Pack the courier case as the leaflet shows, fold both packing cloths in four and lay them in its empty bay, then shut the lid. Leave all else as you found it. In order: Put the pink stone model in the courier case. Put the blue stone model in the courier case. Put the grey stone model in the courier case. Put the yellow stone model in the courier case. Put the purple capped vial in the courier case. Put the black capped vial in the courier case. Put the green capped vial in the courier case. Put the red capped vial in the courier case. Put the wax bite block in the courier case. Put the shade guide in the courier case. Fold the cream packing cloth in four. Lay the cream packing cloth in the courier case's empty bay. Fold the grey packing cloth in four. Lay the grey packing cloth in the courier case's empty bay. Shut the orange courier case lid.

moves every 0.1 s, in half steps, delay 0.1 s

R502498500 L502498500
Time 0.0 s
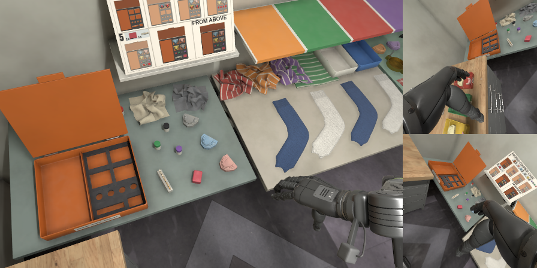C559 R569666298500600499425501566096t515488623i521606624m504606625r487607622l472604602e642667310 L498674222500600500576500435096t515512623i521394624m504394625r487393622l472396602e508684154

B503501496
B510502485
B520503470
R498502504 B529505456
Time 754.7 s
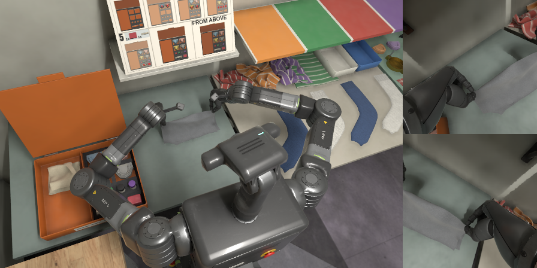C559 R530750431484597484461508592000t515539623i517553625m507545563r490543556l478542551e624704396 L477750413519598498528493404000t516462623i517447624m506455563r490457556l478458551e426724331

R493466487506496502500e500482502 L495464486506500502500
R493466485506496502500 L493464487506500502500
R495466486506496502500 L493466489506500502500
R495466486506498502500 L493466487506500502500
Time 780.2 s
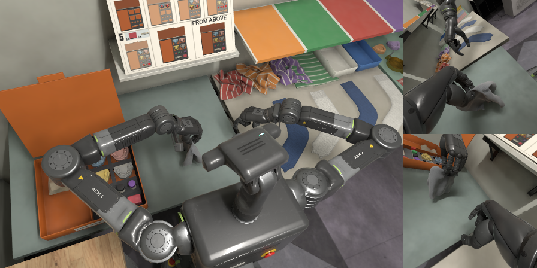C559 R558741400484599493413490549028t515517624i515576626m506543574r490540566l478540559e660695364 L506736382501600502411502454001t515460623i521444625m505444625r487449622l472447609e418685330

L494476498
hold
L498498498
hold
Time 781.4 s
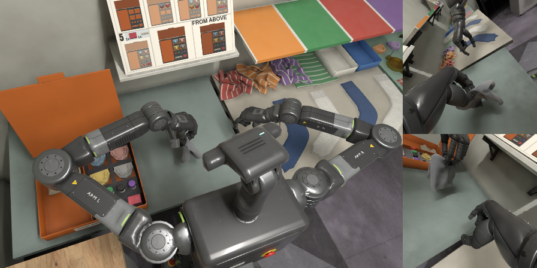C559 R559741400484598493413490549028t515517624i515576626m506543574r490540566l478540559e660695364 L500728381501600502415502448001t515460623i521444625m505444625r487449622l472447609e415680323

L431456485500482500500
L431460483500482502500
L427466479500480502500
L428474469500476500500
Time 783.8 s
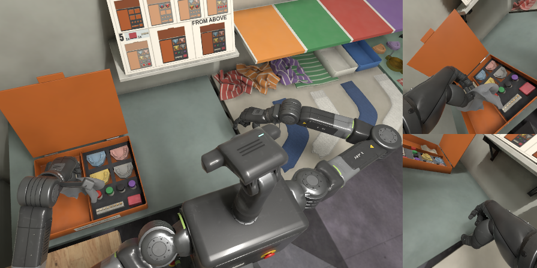C559 R558741399484599493413490549028t515517624i515576626m506543574r490540566l478540559e660695364 L417713331500600501515501401001t514460623i521444625m505444625r487449622l472447609e417702238

L464504445492482499500e522522475
L465504448492484497500
L463504447492484497500
L465504450492484499500
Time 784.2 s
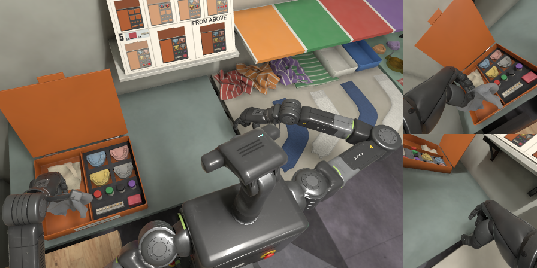C559 R558741399484599493413490549028t515517624i515576626m506543574r490540566l478540559e660695364 L409714319501600497528497404001t514460623i521444625m505444625r487449622l472447609e423706232

L478502468
hold
L500500502
hold
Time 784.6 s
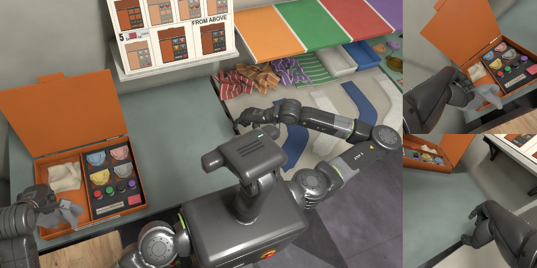C559 R558741399484599493413490549028t515517624i515576626m506543574r490540566l478540559e660695364 L404715311502600494535494406001t514460623i521444625m505444625r487449622l472447609e426707228

hold
hold
hold
hold
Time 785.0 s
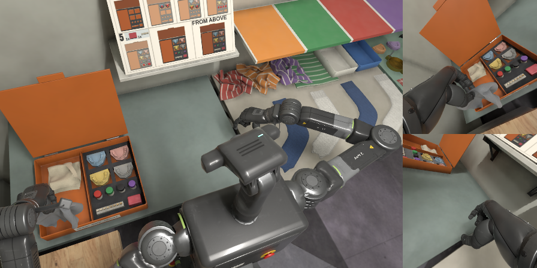C559 R558741399484599493413490549028t515517624i515576626m506543574r490540566l478540559e660695364 L404715311502600494534493406001t514460623i521444625m505444625r487449622l472447609e426707228

hold
hold
hold
hold
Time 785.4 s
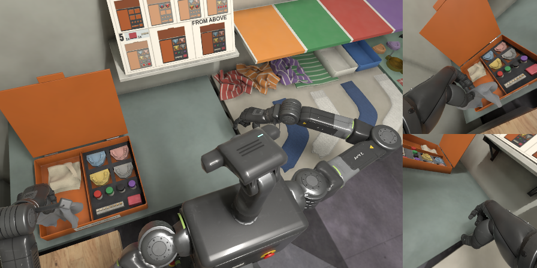C559 R558741399484599493413490549028t515517624i515576626m506543574r490540566l478540559e660695364 L404715311502600494534493406001t514460623i521444625m505444625r487449622l472447609e426707228

hold
hold
hold
hold
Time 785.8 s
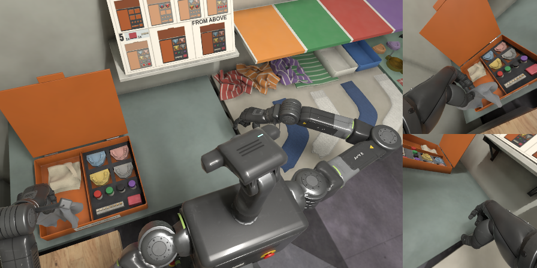C559 R558741399484599493413490549028t515517624i515576626m506543574r490540566l478540559e660695364 L404715311502600494534494406001t514460623i521444625m505444625r487449622l472447609e426707228

hold
hold
hold
hold
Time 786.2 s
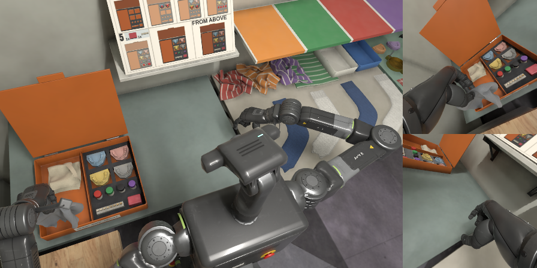C559 R558741399484599493413490549028t515517624i515576626m506543574r490540566l478540559e660695364 L404715311502600494534494406001t514460623i521444625m505444625r487449622l472447609e426707228

hold
hold
hold
hold
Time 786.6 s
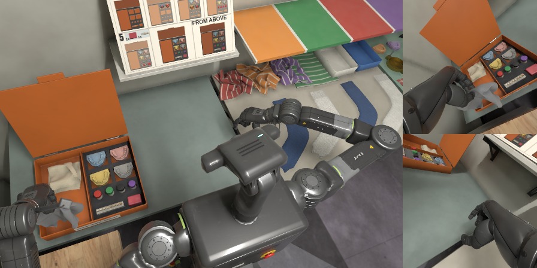C559 R558741399484599493413490549028t515517624i515576626m506543574r490540566l478540559e660695364 L405715311502600494534494406001t514460623i521444625m505444625r487449622l472447609e426707228

Le502494496
Le507476488
Le511466479
L500498502500498500500e515462479
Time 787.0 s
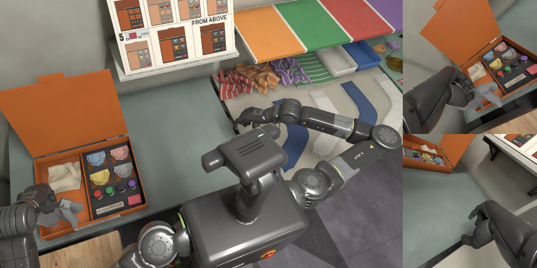C559 R558740399484599493413490549028t515517624i515576626m506543574r490540566l478540559e660695364 L404715311502600494534493406001t514460623i521444625m505444625r487449622l472447609e426705227

L500498502e513462483
Le513460485
Le515456485
Le517456483
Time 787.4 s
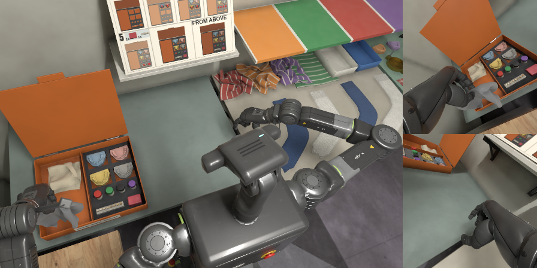C559 R558741399484599493413490549028t515517624i515576626m506543574r490540566l478540559e660695364 L405715311502600494535493407001t514460623i521444625m505444625r487449622l472447609e429697223

Le517454487
Le513464491
hold
hold
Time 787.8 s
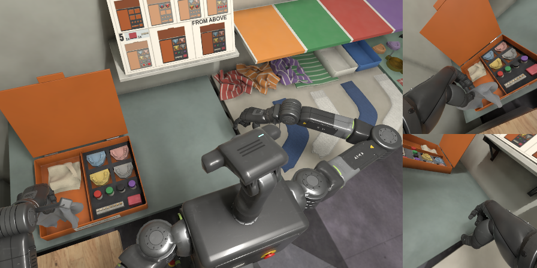C559 R558741399484599493413490549028t515517624i515576626m506543574r490540566l478540559e660695364 L405715311502600493535493407001t514460623i521444625m505444625r487449622l472447609e432688221

hold
hold
hold
L502500500
L505504488498500498500
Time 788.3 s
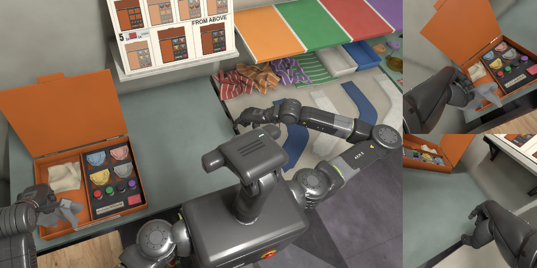C559 R558741399484599493413490549028t515517624i515576626m506543574r490540566l478540559e660695364 L404715311502600494535494407001t514460623i521444625m505444625r487449622l472447609e433688221

L506508476494500498500
L506510470492500497500
L506510468492500497500
L506510468492500497500
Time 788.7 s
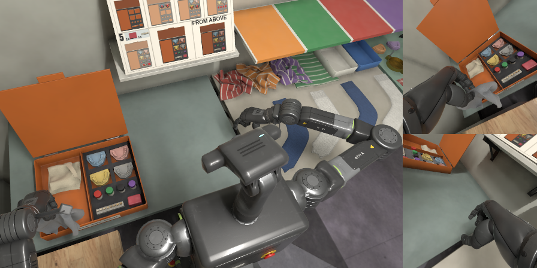C559 R558741399484599493413490549028t515517624i515576626m506543574r490540566l478540559e660695364 L406717306503599490535490407001t514460623i521444625m505444625r487449622l472447609e436688218

L506512468492500497500
L506512468494500498500
L506510470494500498500t503485494
L505504482
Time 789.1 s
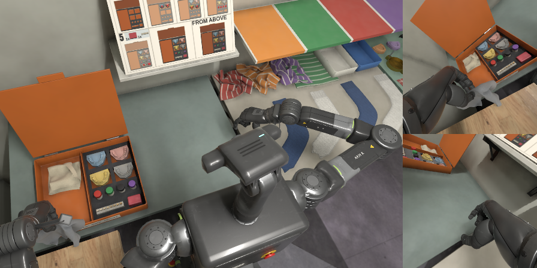C559 R558741399484599493413490549028t515517624i515576626m506543574r490540566l478540559e660695364 L407720298505599486535485408001t514460623i521444625m505444625r487449622l472447609e441687215

L502502494
hold
hold
hold
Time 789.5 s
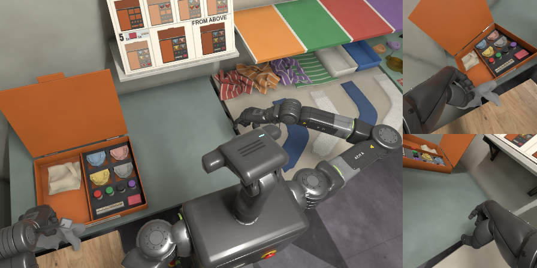C559 R558741399484599493413490549028t515517624i515576626m506543574r490540566l478540559e660695364 L408720296505599484535484408001t514460623i521444625m505444625r487449622l472447609e443687213

hold
L500498504
L500498506
L500498506
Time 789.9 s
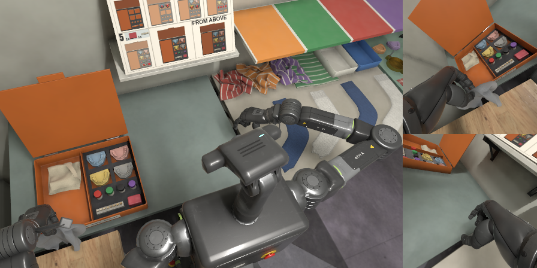C559 R558741399484599493413490549028t515517624i515576626m506543574r490540566l478540559e660695364 L408720296505599484535483408001t514460623i521444625m505444625r487449622l472447609e443687213

hold
hold
hold
L502500502
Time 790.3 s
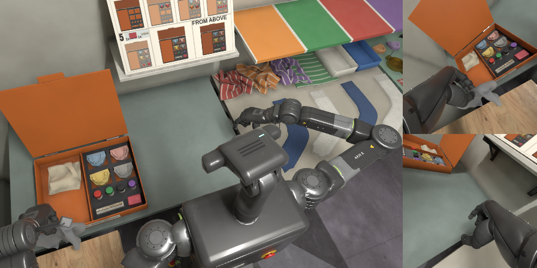C559 R558741399484599493413490549028t515517624i515576626m506543574r490540566l478540559e660695364 L408720297505599484535483408001t514460623i521444625m505444625r487449622l472447609e442687214

L502512502
L502524502
L502530500
L500532498
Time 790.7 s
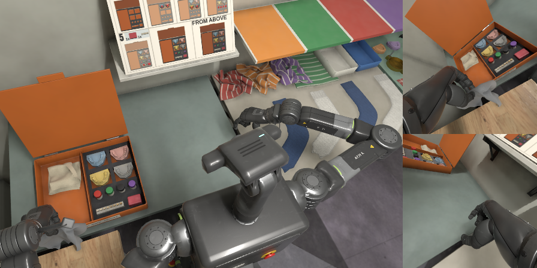C559 R558741399484599493413490549028t515517624i515576626m506543574r490540566l478540559e660695364 L408724297505599484535483408001t514460623i521444625m505444625r487449622l472447609e443687213

L500532498e508512495
L502532500
L502532500
L500534500
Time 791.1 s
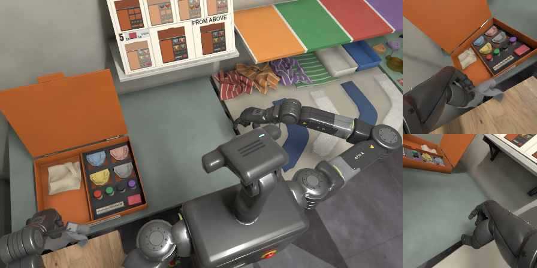C559 R558741399484599493413490549028t515517624i515576626m506543574r490540566l478540559e660695364 L408731296505599484535483408001t514460623i521444625m505444625r487449622l472447609e445689212

L500532500
L500528500
L500518500
hold
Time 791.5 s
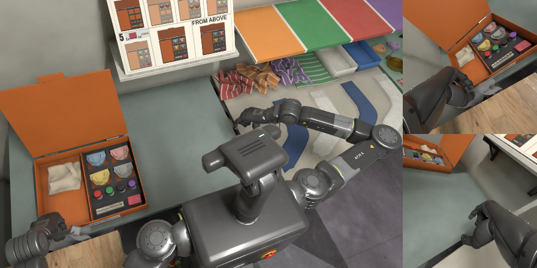C559 R558741399484599493413490549028t515517624i515576626m506543574r490540566l478540559e660695364 L408738296505599484535483408001t514460623i521444625m505444625r487449622l472447609e446690211

hold
hold
hold
hold
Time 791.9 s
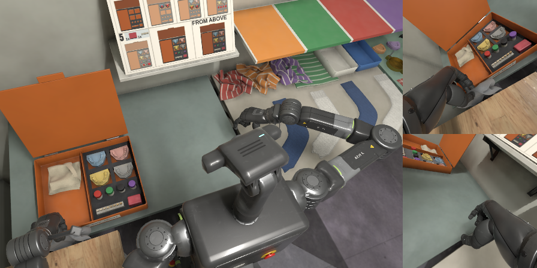C559 R558741399484599493413490549028t515517624i515576626m506543574r490540566l478540559e660695364 L408738296505599484535483408001t514460623i521444625m505444625r487449622l472447609e446690211

hold
L500500504
L493502516496500500500
L486504527494500498500
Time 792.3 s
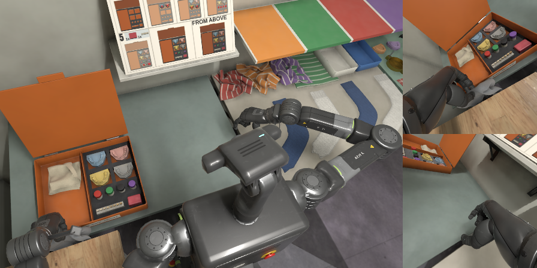C559 R558741399484599493413490549028t515517624i515576626m506543574r490540566l478540559e660695364 L408738296505599484535483408001t514460623i521444625m505444625r487449622l472447609e446690211

L482508533494500498500
L482510533494500498500
L484508533494500498500e462500526
L486506531e464506530
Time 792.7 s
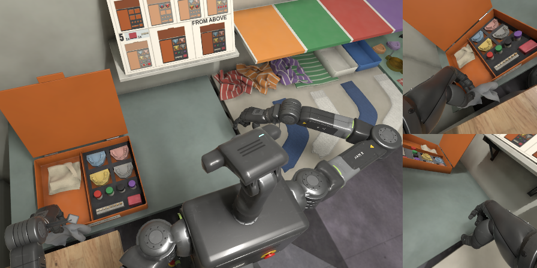C559 R558741399484599493413490549028t515517624i515576626m506543574r490540566l478540559e660695364 L405740302507598480534478408001t514460623i521444625m505444625r487449622l472447609e437688217

L486510531496500500500
L488514531494500500500
L490518531
L490518531496500500500l500501500
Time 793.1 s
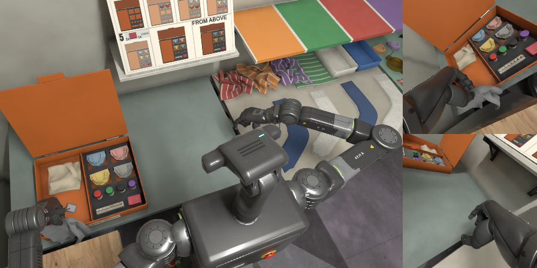C559 R558741399484599493413490549028t515517624i515576626m506543574r490540566l478540559e660695364 L402743308508597476534475409001t514460623i521444625m505444625r487449622l472447609e430688223

L490520529496500498500
L488520529496500498500
L488518529496500500500
L490518529496500500500
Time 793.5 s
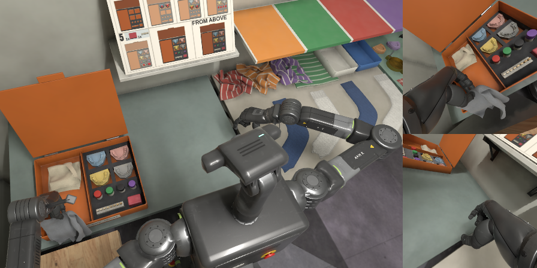C559 R558741399484599493413490549028t515517624i515576626m506543574r490540566l478540559e660695364 L399747314510596474534472410001t514460623i521444625m505444625r487449622l472448609e423688230

L492520528496500500500
L490522525494500500500
L490522523494500498500
L492520524496500498500
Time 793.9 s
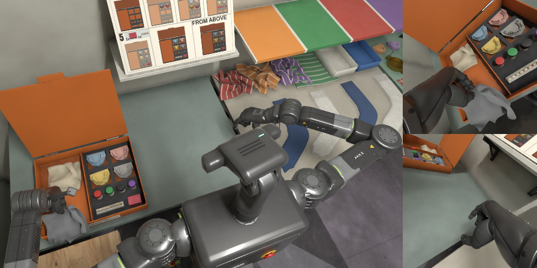C559 R558741399484599493413490549028t515517624i515576626m506543574r490540566l478540559e660695364 L397752319510595470533468411001t514460623i521444625m505444625r487449622l472448609e418689236

L492522526496500500500
L492522526494500500500
L492522524
L495520522496500500500
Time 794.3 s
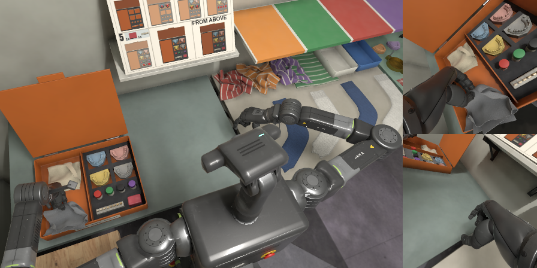C559 R558741399484599493413490549028t515517624i515576626m506543574r490540566l478540559e660695364 L395757324512594467533465412001t514460623i521444625m505444625r487449622l472448609e414690243

L495512514
L500504506498500500500
hold
hold
hold
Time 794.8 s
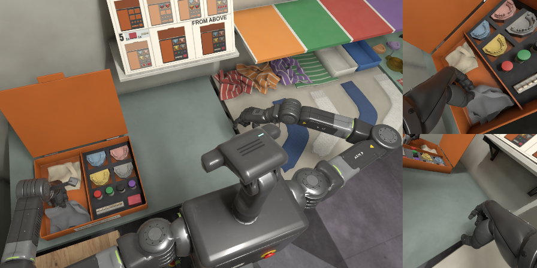C559 R558741399484599493413490549028t515517624i515576626m506543574r490540566l478540559e660695364 L395759326512593465533463413001t514460623i521444625m505444625r487449622l472448609e412691247

hold
L497504508498500498500
L495510512
L495514516496500500500
L493514516496500500500
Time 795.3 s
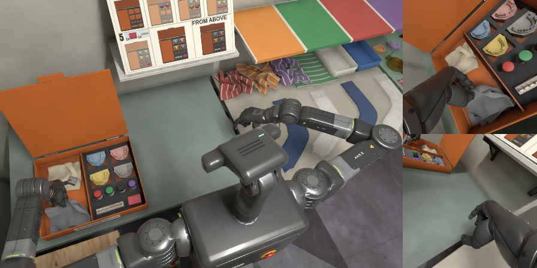C559 R558741399484599493413490549028t515517624i515576626m506543574r490540566l478540559e660695364 L394760327513593464532462413001t514460623i521444625m505444625r487449622l472448609e411691249

L493516516
L495516516496500500500
L495514516496500500500
L495512514496500498500
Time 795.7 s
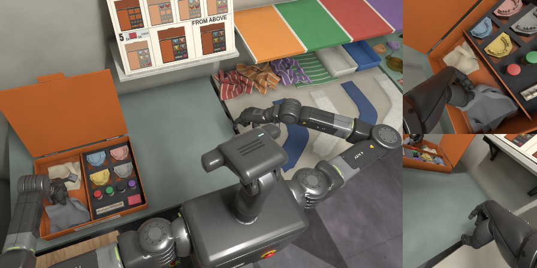C559 R558741399484599493413490549028t515517624i515576626m506543574r490540566l478540559e660695364 L393764330513591462532460414001t514460623i521444625m505444625r487449622l472448609e409692253

L495510514
L495510512496500500500
L497510512496500500500
L497510512496500500500
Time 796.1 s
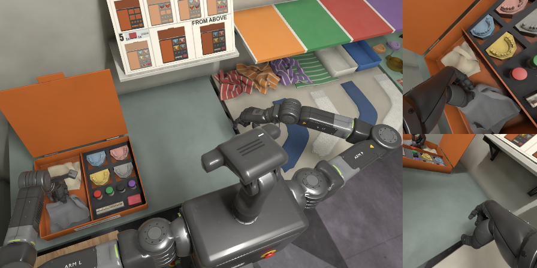C559 R558741399484599493413490549028t515517624i515576626m506543574r490540566l478540559e660695364 L391767333514590459532457415001t514460623i521444625m505444625r487449622l472448609e407694258

L495510512496500498500
L495508512496500498500
L497504508496500500500
hold
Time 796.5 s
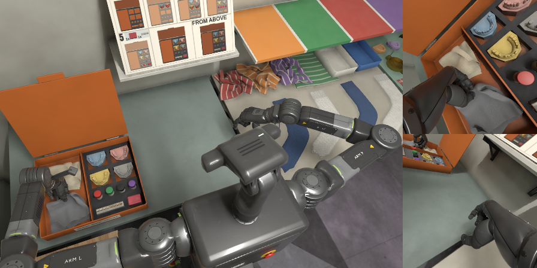C559 R558741399484599493413490549028t515517624i515576626m506543574r490540566l478540559e660695364 L390769335516589457531454417001t514460623i521444625m505444625r487449622l472448609e406695262

hold
hold
hold
L502482494506500502500
L505464490512500503500
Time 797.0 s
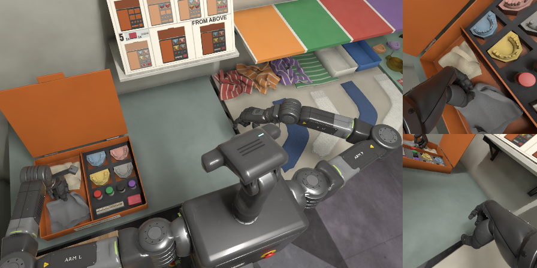C559 R558741399484599493413490549028t515517624i515576626m506543574r490540566l478540559e660695364 L390769336515588456531453417001t514460623i521444625m505444625r487449622l472448609e406695263

L507456488514500505500
L509456489514500505500
L507458488514500505500
L507458490514500505500
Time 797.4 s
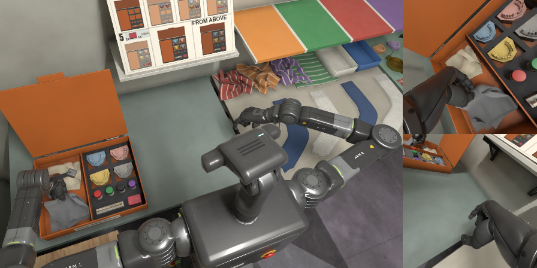C559 R558741399484599493413490549028t515517624i515576626m506543574r490540566l478540559e660695364 L391761334512593464533462413001t514460623i521444625m505444625r487449622l472448609e408693255

L507456490512500505500
L509452491512500503500e516500463
L509448493514500503500
L511450493514500505500
